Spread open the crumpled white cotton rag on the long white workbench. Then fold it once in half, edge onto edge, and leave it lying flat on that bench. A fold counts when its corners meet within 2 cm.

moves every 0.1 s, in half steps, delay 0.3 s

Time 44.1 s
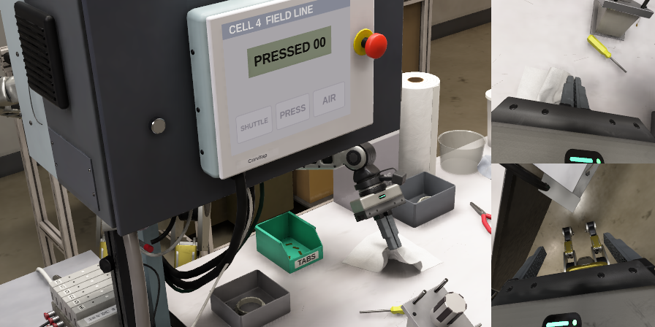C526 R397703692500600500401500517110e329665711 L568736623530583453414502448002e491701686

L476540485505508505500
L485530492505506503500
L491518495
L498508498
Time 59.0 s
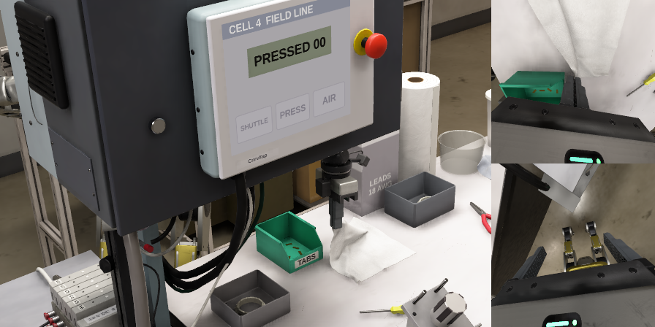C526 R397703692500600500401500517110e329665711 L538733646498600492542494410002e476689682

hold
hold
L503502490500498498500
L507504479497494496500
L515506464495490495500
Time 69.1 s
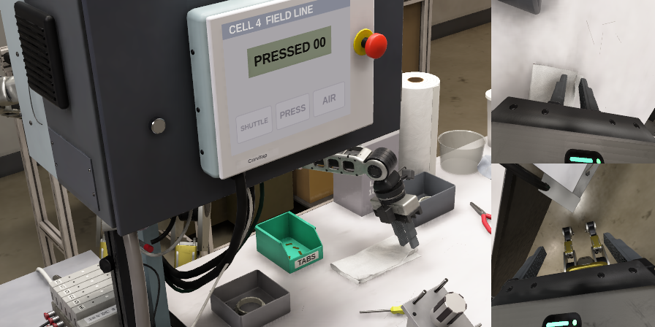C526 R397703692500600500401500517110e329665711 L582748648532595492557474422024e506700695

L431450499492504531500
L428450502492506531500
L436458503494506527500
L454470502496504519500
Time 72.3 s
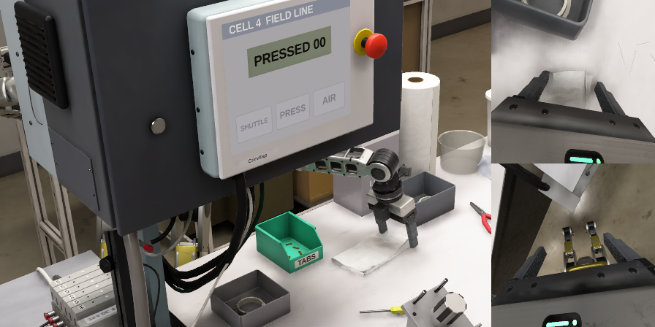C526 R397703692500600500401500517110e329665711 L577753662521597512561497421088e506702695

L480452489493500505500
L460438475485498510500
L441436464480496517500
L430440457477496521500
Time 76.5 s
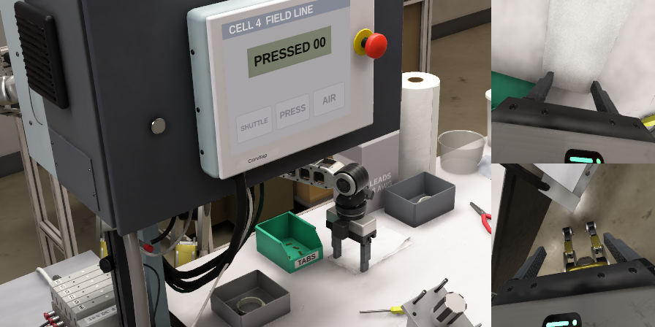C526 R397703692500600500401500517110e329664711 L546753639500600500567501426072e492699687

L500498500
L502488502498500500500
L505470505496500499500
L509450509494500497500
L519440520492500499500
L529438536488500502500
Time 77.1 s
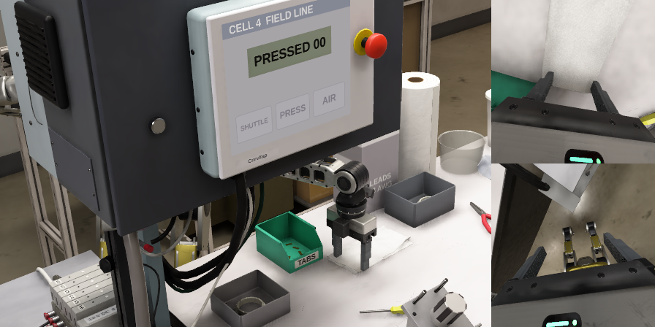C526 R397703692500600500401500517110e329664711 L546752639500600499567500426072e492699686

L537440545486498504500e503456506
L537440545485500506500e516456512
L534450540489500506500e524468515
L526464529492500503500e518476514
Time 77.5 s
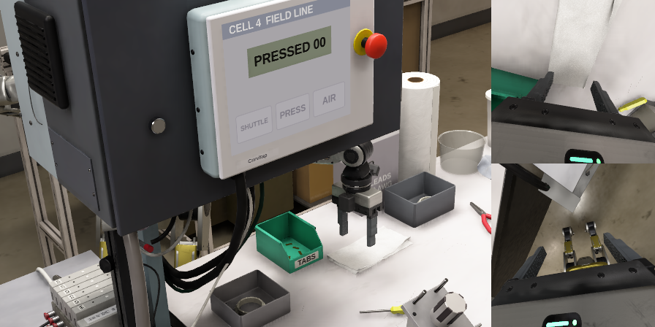C526 R397703692500600500401500517110e329664711 L551739645500600491567494426072e489693685

L514480516
L505492507498500500500
hold
hold
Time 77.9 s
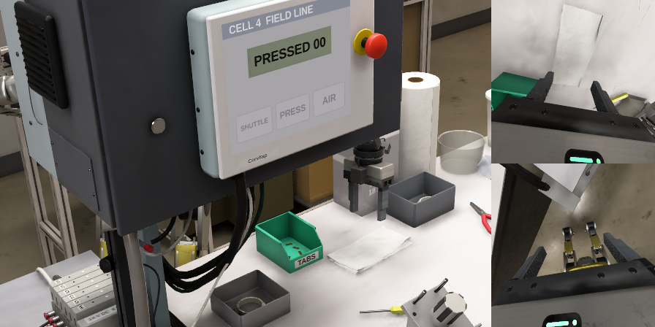C526 R397703692500600500401500517110e329664711 L557729652497599483567490427072e493685688

hold
L509508507506500497516
L523520517511500492500
L541534531518502487500
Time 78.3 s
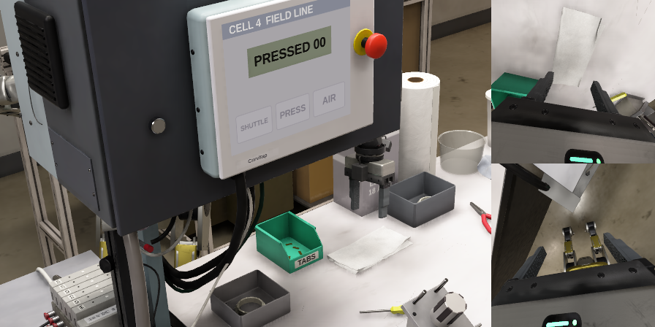C526 R397703692500600500401500517110e329664711 L558728653497598483567490427072e493684689

L552546539524504485500
L559552544526504484500
L556552543526504486500
L545554532521502491500
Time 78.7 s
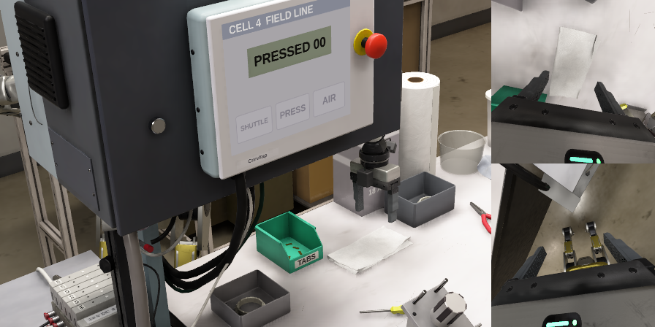C526 R397703692500600500401500517110e329664711 L564734657503600493566493425088e496688689

L531554520516502498500
L517548510510500501500
L508536503
L502522500500500500500
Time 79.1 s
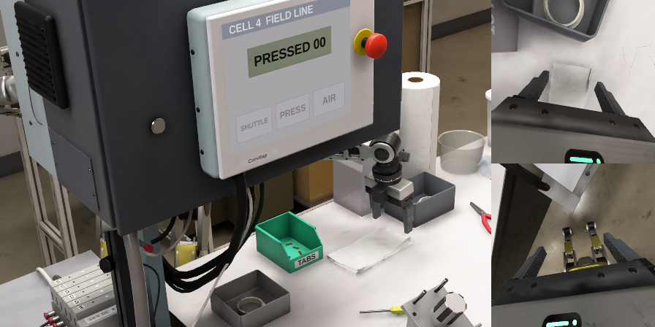C526 R397703692500600500401500517110e329664711 L575746665511599511564501423088e505696694

L500514498
hold
L500502500
hold
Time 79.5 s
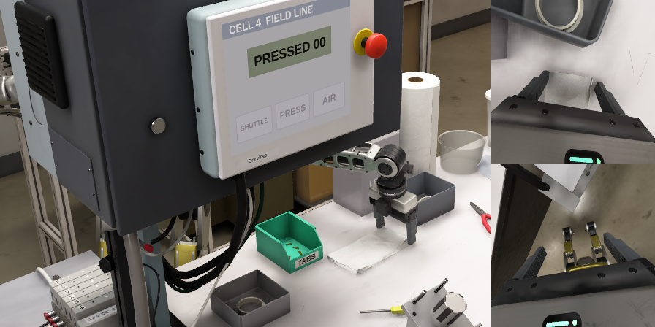C526 R397703692500600500401500517110e329664711 L577753666511598514564504423088e511700699

hold
L500502500500500500490
L500502500500500500490
L500502500502500500497
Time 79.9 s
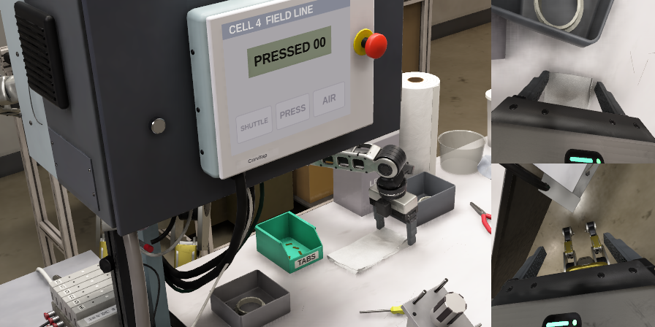C526 R397703692500600500401500517110e329664711 L577753666511598514564504423088e511700699

hold
hold
hold
hold
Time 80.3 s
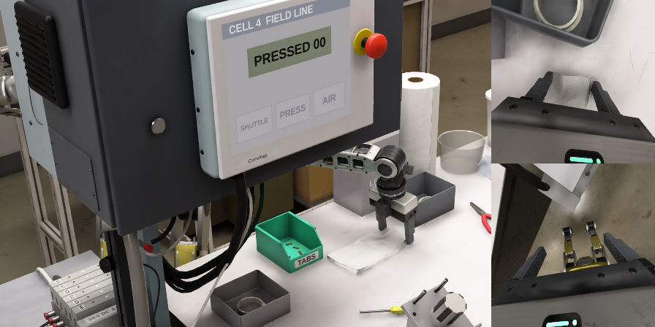C526 R397703692500600500401500517110e329664711 L577753666511598514564504423075e511700699

hold
L500502500498500502500
L500502500496500503500
L500502502494500503500
L498502500492502503500
L498502500492502503500
L500500500493500505500
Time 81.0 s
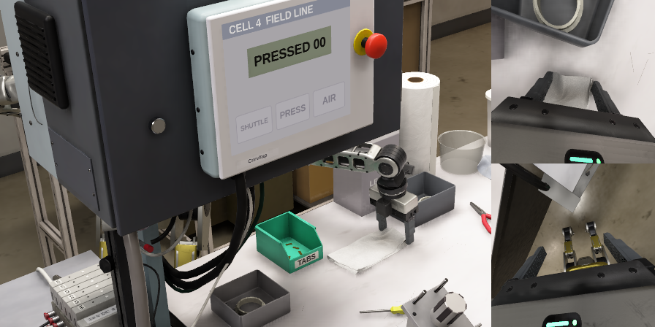C526 R397703692500600500401500517110e329664711 L577753666510599512564503423075e511700699

L500500500493500505500
L500500502490500503500
L500500500490500503500
L500500500492500503500
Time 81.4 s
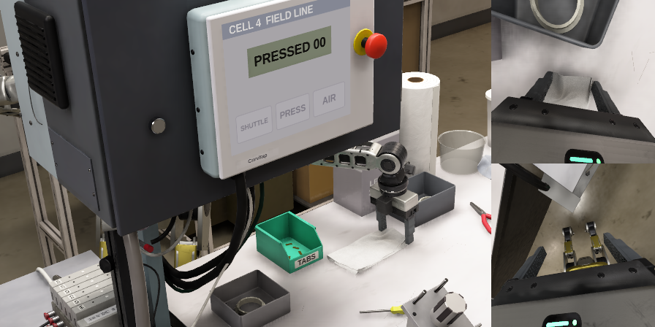C526 R397703692500600500401500517110e329664711 L577753666507600506563500423075e509700697

L500502500494500503500
L500502498494500503500
hold
hold
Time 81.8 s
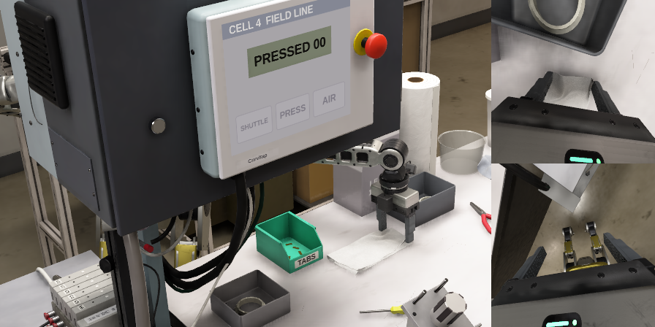C526 R397703692500600500401500517110e329664711 L577753666505600500563497423075e508700697

hold
L500500500
L500492498
L499482496498500498500
Re498500500 L495464493e486476490
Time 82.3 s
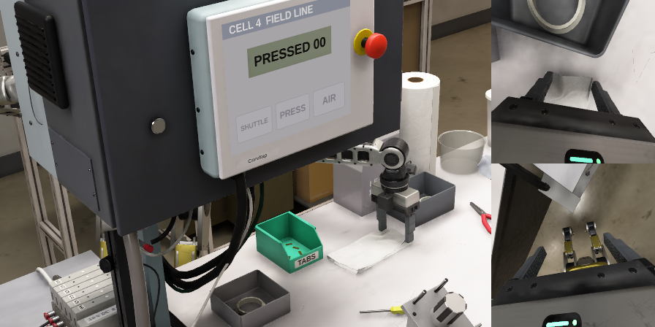C526 R397703692500600500401500517110e329664711 L577753666504600498563496423075e509700697

L488450487497500496500e482468484
L478446475497498496500
L471448466499498496500
L474460469499498496500
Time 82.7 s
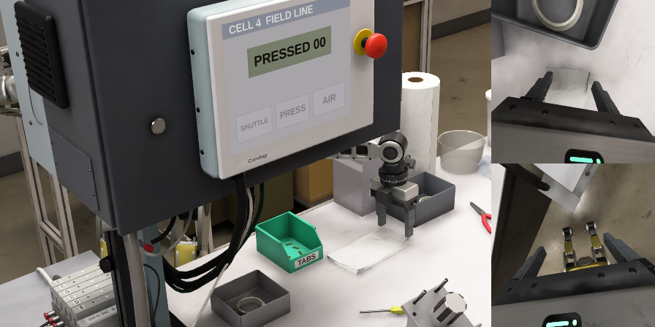C526 R397703692500600500401500517110e329664711 L576747665505600497563494423075e507697696

L481474478
L490488489
hold
hold
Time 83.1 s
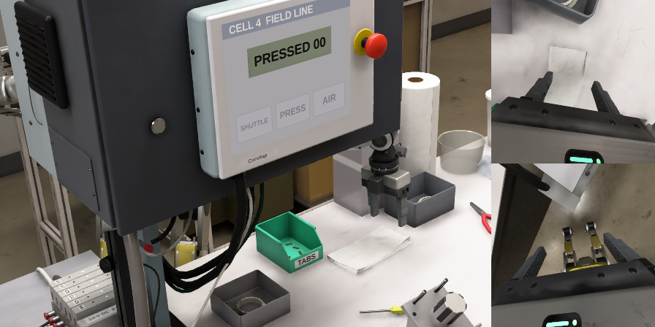C526 R397703692500600500401500517110e329664711 L570737659508600495564492424075e502692692

L505508507500500500474
L509518519502498500500
L516532530504496501500
L519542538505496503500
L519548536503496504500
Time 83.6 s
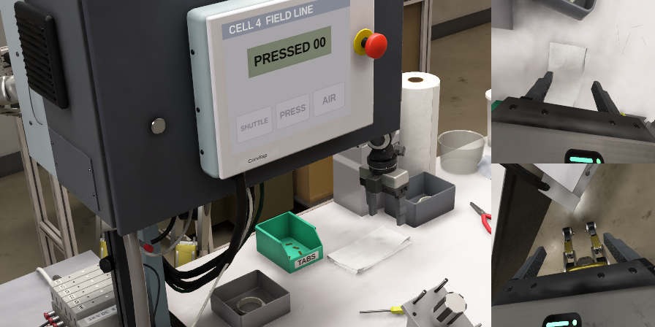C526 R397703692500600500401500517110e329664711 L570737659508600496564492424066e501691692

L514550528503498504500
L508542515
L505532507
L500520502
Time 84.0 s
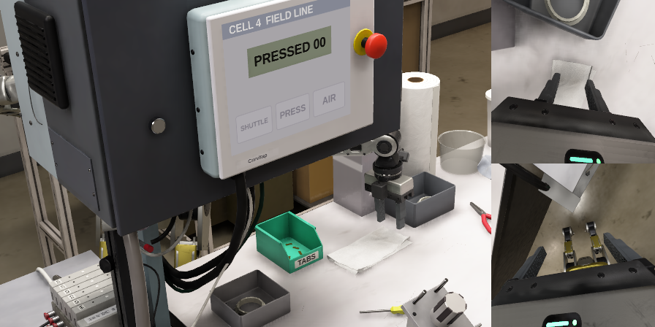C526 R397703692500600500401500517110e329664711 L574745666506600498566495425049e503696693

L500512500500498500500
hold
L500502500
hold
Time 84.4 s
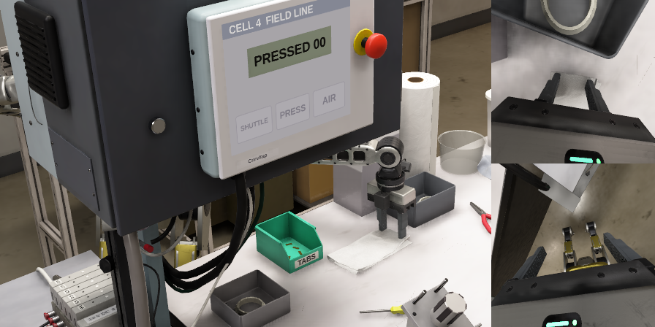C526 R397703692500600500401500517110e329664711 L575753668505600499567496425049e504700694

hold
L500500500
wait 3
L500502500500500500516
hold
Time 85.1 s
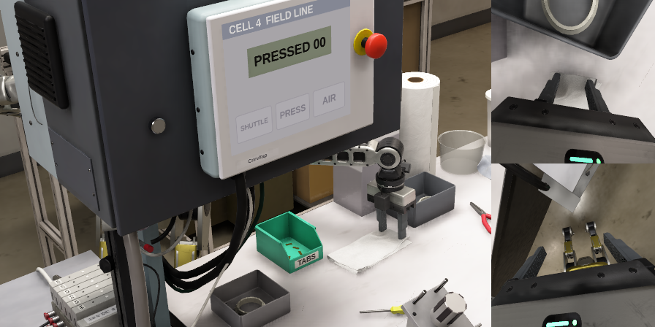C526 R397703692500600500401500517110e329664711 L575753668505600499567496426049e505700694

hold
hold
hold
hold
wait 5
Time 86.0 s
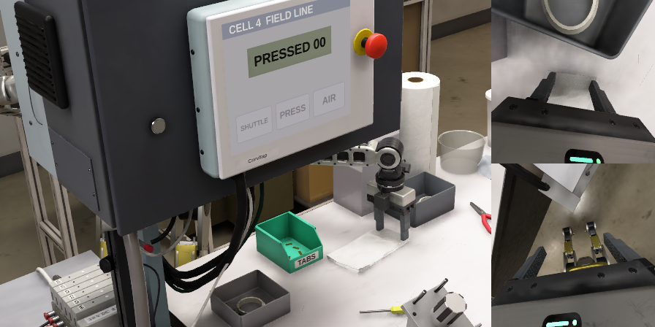C526 R397703692500600500401500517110e329664711 L575753668505600500567496426064e505700694

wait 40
L500502500500500502500
L500504498502500502500
L502504498505500503500
L502502500505500505500
hold
hold
hold
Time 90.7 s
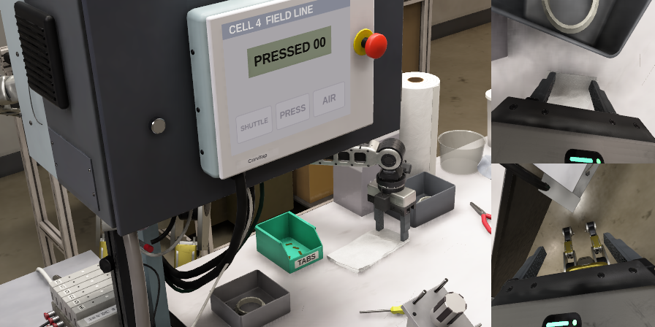C526 R397703692500600500401500517110e329664711 L575753668503600502567499426065e507700695

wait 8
L500498500
L500490500
L498474498498500498500
L493454493495502495500
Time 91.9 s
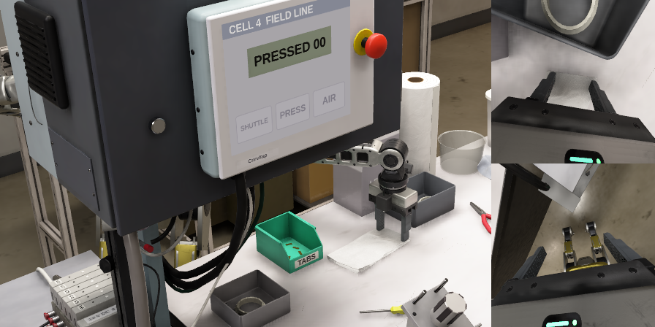C526 R397703692500600500401500517110e329664711 L575753668502600502567501426064e508700697

L481442482495504493500
L467440468493506493500
L460448461493506495500
L467462468497506496500
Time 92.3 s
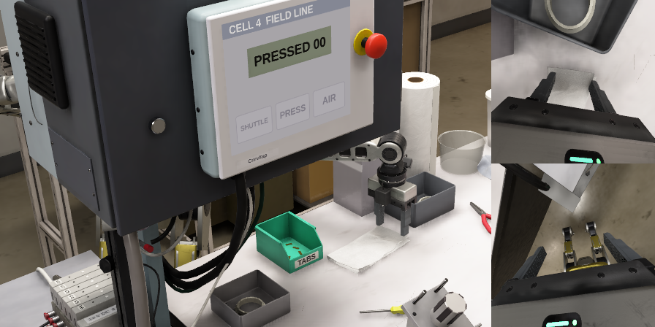C526 R397703692500600500401500517110e329664711 L574748667503600501567498426065e506697695

L481476480499504496500
L493490493
hold
hold
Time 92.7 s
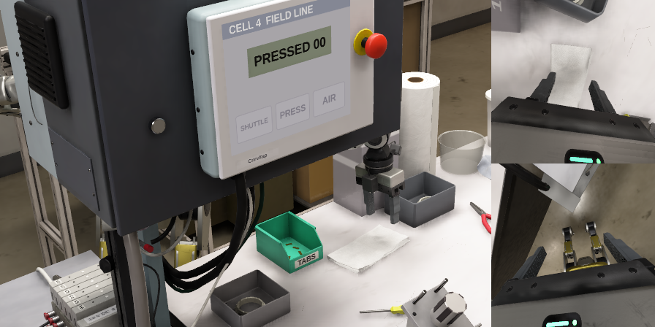C526 R397703692500600500401500517110e329664711 L567736660508600496563492423065e497693689

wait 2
L496500501500506500536
L492498503500514498500
L486496504501522496500e476496487
L483494506503530495500
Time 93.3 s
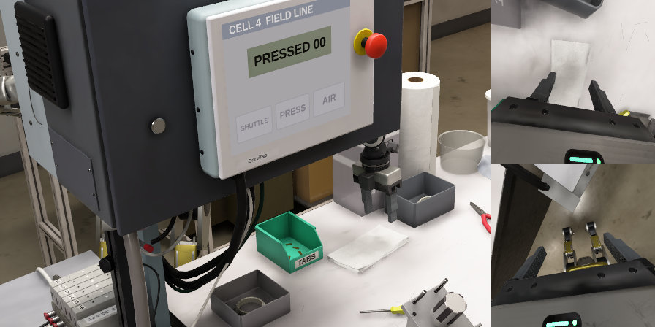C526 R397703692500600500401500517110e329664711 L566735659509600496563491422065e495692688

L483494506503534495500
L483494506503536495500
L481494507503536495500
L481494507503534494500
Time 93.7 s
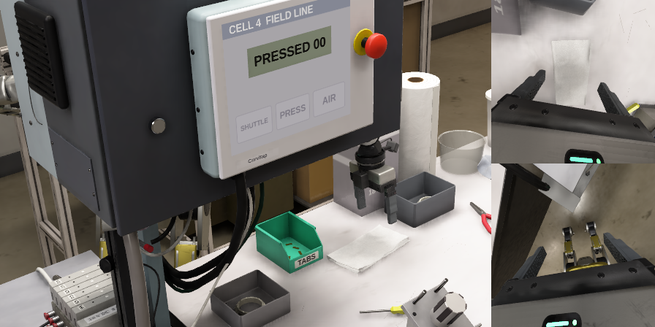C526 R397703692500600500401500517110e329664711 L563734660510599495549491413101e490692686

L481494507503534494500
L481494507505534495500
L481494507505534495500e473496494
L481494507503534495500
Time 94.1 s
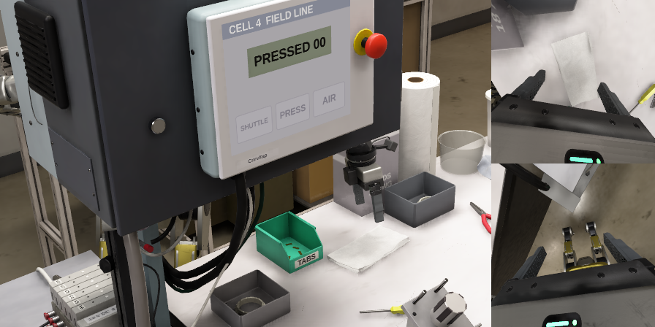C526 R397703692500600500401500517110e329664711 L559733662513599494524491403101e484693684

L481492507503536494500
L481492507503536494500
L481496507503534495500
L481496507503534495500
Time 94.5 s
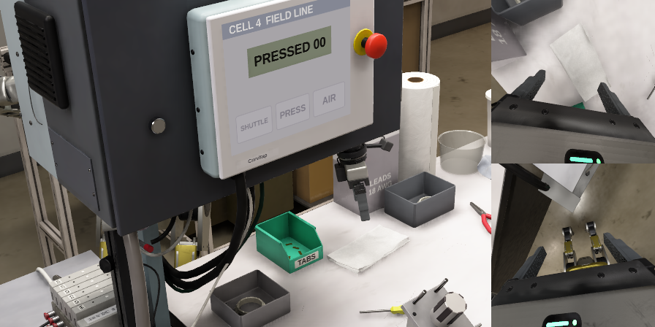C526 R397703692500600500401500517110e329665711 L555732663516599493498494400101e478693682

L481494507503534495500
L481492507503534495500
L483492506503534494500
L481494507503536494500
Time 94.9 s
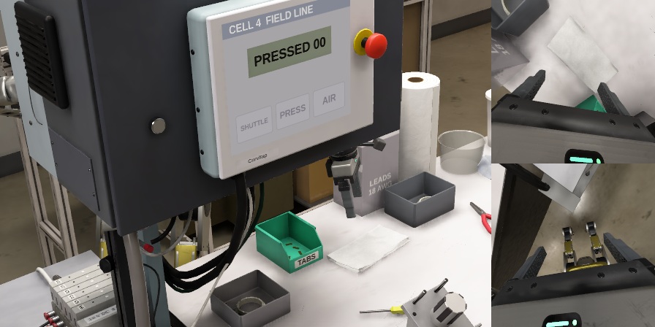C526 R397703692500600500401500517110e329664711 L551730665518598491471497404101e472694681

L481494507505534495500
L483496506505532495500
L486496504503526495500
L490496503502518498500
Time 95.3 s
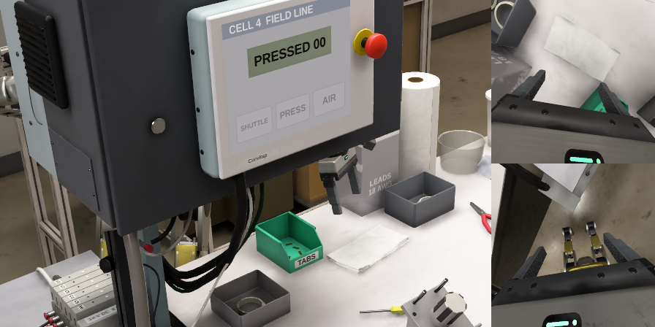C526 R397703692500600500401500517110e329664711 L547729666520597488446501416101e467694680

hold
L498500500
hold
hold
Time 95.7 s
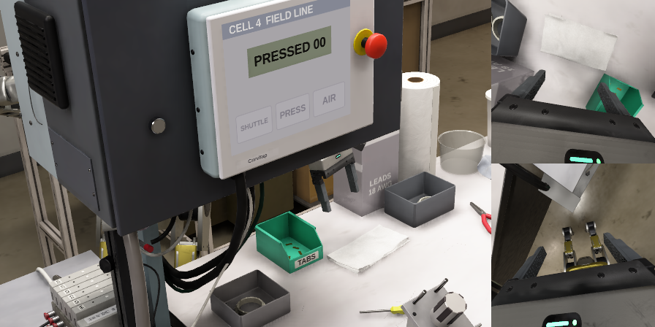C526 R397703692500600500401500517110e329664711 L544728667520597487431505428101e463695680

Re498496498 Le498496500
R500496500 L500502500
R500490500e500486500 Le498494500
R500482500e500480500 Le498490500
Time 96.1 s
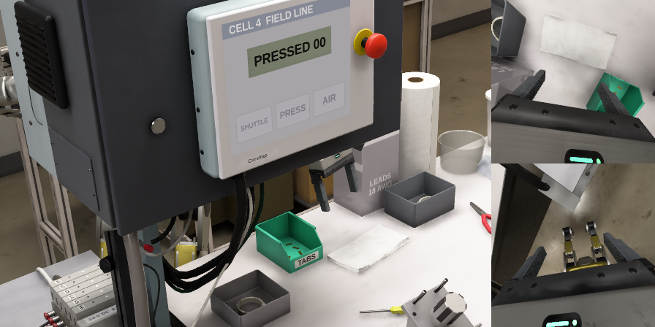C526 R397703692500600500401500517110e329664711 L543728667520597487431504428101e463694680

R500472500e500472500 Le496486499
R500468500e500468500 L500502500e496486501
R500464500e500464500 Le496484501
R500464500e500462500 Le496484501
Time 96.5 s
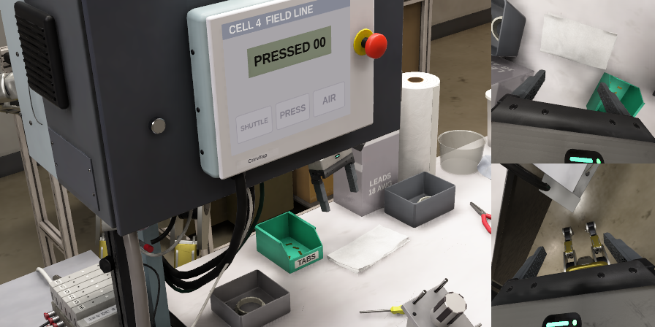C526 R397701692500600500401500517110e329661711 L543728667520597487431504428101e463693680

R500462500e500462500 Le496482501
R500464500e500462500 Le496482501
R500466500e500466500 Le498484500
R500470500e500470500 L500500500e498486500
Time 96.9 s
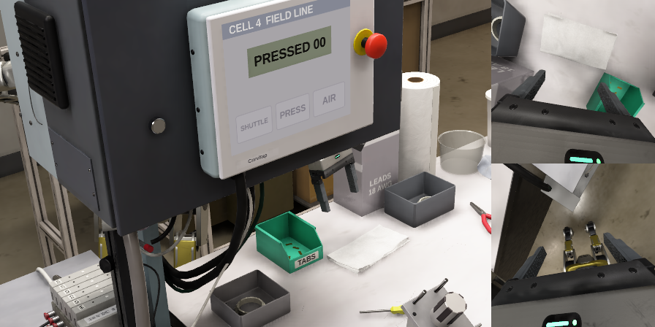C526 R397693692500600500401500517110e329654711 L543728667520597487431504428101e462689680

R500476500e500476500 L500498500e498488500
R500484500e500484500 Le498490500
R500492500e500490500
Re500496500
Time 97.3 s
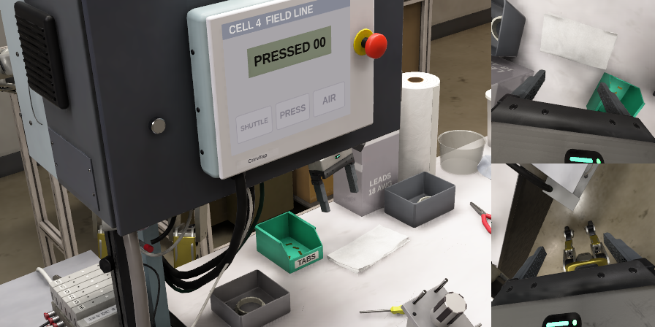C526 R397685692500600500401500517110e329646711 L543728667520597487431504428101e461686680

hold
hold
L500498500498500500460
L499502504495502497460
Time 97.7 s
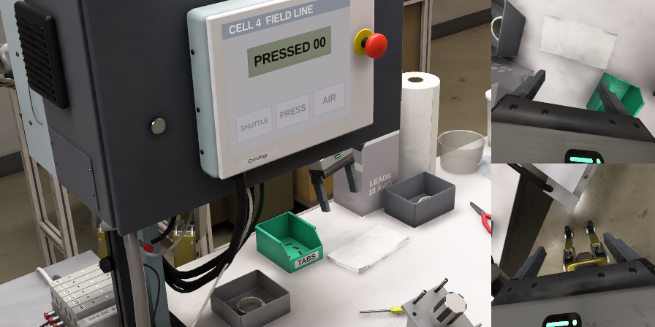C526 R397683692500600500401500517110e329644711 L543728667520597487431504428101e461684680

L497508510489504491460
L492516517482506484460
L489520524475508481460
L490522528473508479480
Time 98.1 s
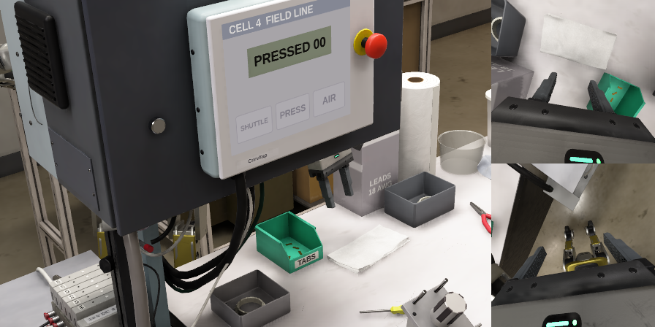C526 R397683692500600500401500517110e329644711 L543728668522596484430504429049e460685680

L490522530473508477500
L490522530473508477500
L488520528471508478500
L488520528471508478500
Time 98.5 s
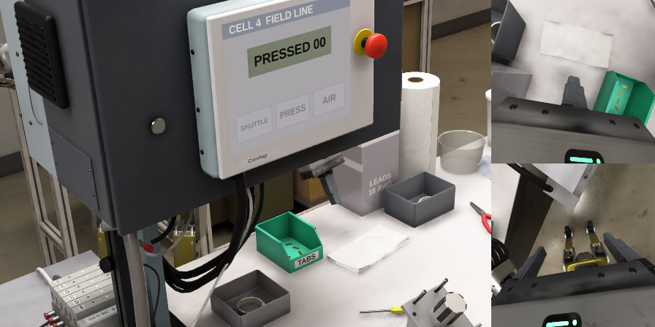C526 R397683692500600500401500517110e329644711 L541733673533587465426501432000e453689681

L488520530473508477500
L488520534471508478500
L487518538471508478500
L486518546470508476500
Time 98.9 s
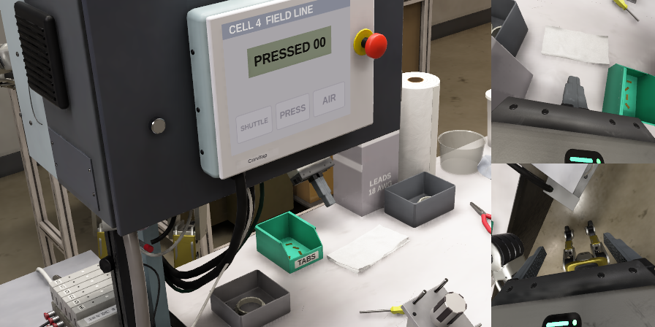C526 R397683692500600500401500517110e329644711 L538737680544571445422500437000e447697684

L487516554471506478500
L489514568471504480500
L489514580471502482500e517580550
L492512586474500483500e504596574
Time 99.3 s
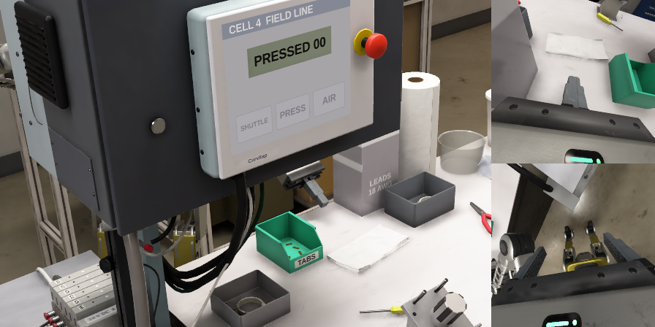C526 R397683692500600500401500517110e329644711 L535742689551549429419500442000e446710689

L498510589478500485500e496598591
L518506586484498488500e506590600
L540502583491496493500e516578605
L559498577498496498500e531566609
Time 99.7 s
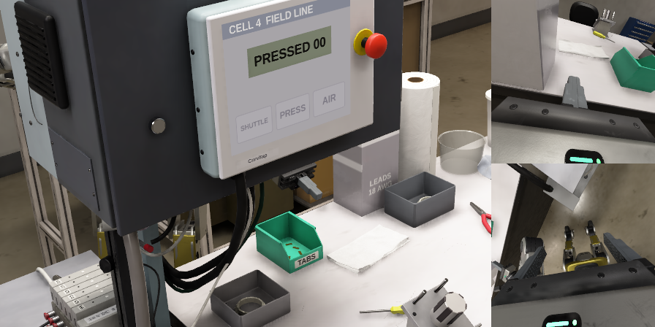C526 R397683692500600500401500517110e329644711 L533745707555527421418500442000e449727700

L572496571502494502500e543552607
L578496568506492503500e560536585
L579494564506494503500e575522562
L578494556506500503500e576514570
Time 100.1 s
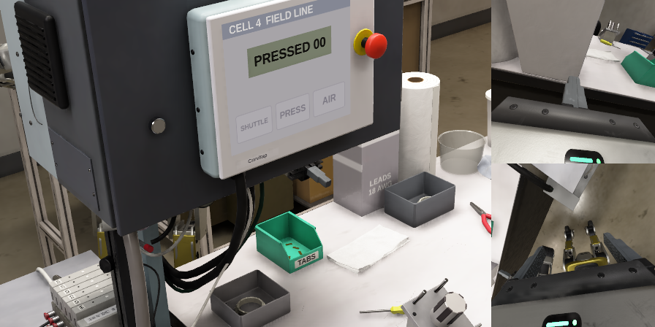C526 R397683692500600500401500517110e329644711 L543745725558521421420500441000e453745723

L575496544504506501500e570508581
L568500525502516500500
L561502504500524500500
L546502496498522500500
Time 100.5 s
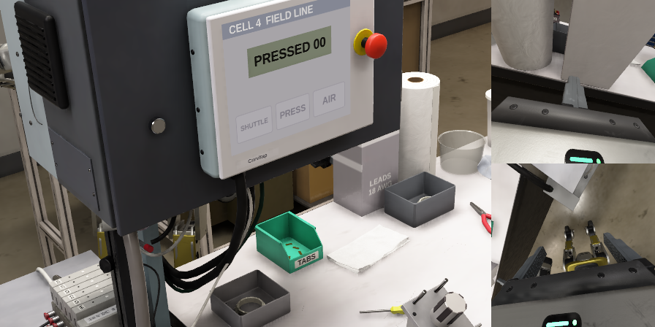C526 R397683692500600500401500517110e329644711 L560744738559526423420501440000e468751741

L528502498498516500500e537488537
L512500498500508500500
hold
hold
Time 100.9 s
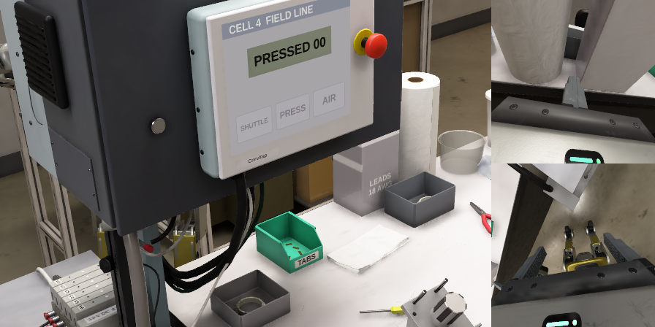C526 R397683692500600500401500517110e329644711 L572744739546525415412500453000e484749754

hold
L505500491
L511500480
L521500465
L528502454
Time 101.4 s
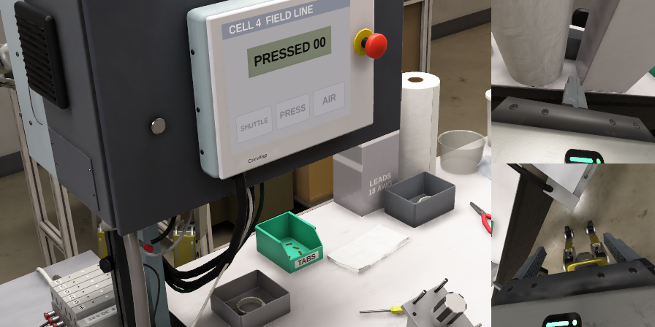C526 R397683692500600500401500517110e329644711 L573744739544526414411500455000e486748757

L529504450
L530502452500498500500
L523502461
L512500472
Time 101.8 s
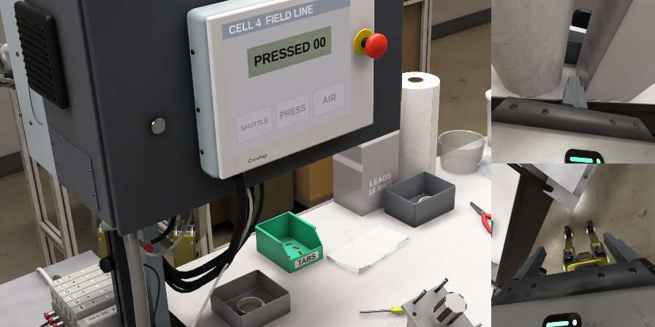C526 R397683692500600500401500517110e329644711 L577745732544526414411500455000e488748754

L499500480500502500500
L487500482
L472500476500504500500
L461500467500504500500e470508476
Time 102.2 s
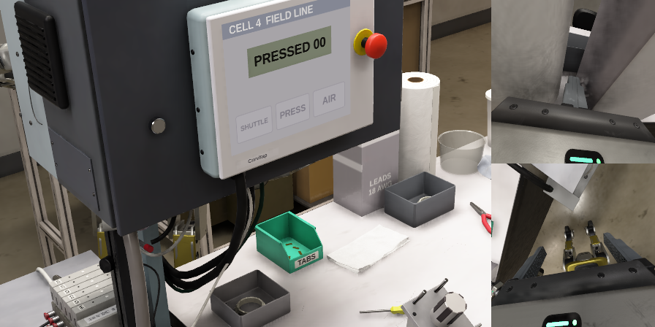C526 R397683692500600500401500517110e329644711 L582745723544526414411500454000e490746750

L454500462500504500500e464510471
L452500462
L451502466
L451502468
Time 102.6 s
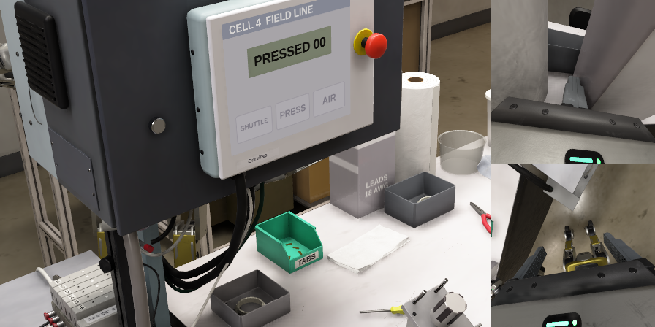C526 R397683692500600500401500517110e329644711 L577745718543526413410500456000e486748747

L451502466
L453502468
L464502475
L478502487
